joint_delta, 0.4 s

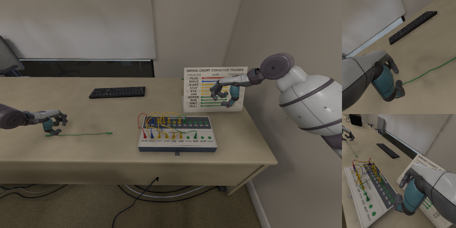R joints 69 52 -28 110 78 -77 9, 699 -235 232, -14 21 -97, 83 56 0, 12, tips 24 35 133, 26 81 135, 9 55 93. L joints 53 83 -41 96 67 -39 24, 672 621 63, -1 -1 -100, -100 -8 1, 13, tips 24 -35 133, 26 -82 135, 9 -55 93. Torso joints 415. Base. Head 0 45. Camera 225 0 630, 71 0 -71, 0 -100 0

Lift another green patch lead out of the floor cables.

R500500500500500500500501t500500500i500500500m500500500 L481484492479467529513499t500501500m500500500
